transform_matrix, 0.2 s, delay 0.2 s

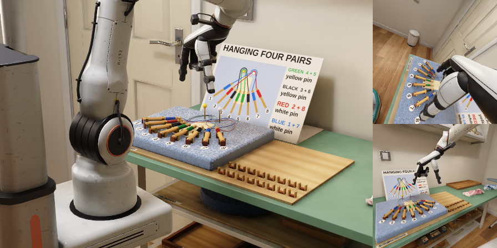R 517 208 243, -7 0 -100, 15 99 -1, 100, tips 21 -16 175, 21 148 176, 9 62 105, -14 57 94, -30 56 84. Camera -602 -1124 713, 60 73 -33, 78 -63 0
matrix: -0.986 0.151 -0.074 0.517 0.151 0.988 0.002 0.208 0.074 -0.009 -0.997 0.243; gripper: 0.100; thumb: 0.021 -0.016 0.175; index: 0.021 0.148 0.176; middle: 0.009 0.062 0.105; ring: -0.014 0.057 0.094; little: -0.030 0.056 0.084

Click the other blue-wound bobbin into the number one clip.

matrix: -0.995 0.041 -0.089 0.517 0.041 0.999 -0.006 0.129 0.089 -0.009 -0.996 0.253; index: 0.021 0.149 0.177
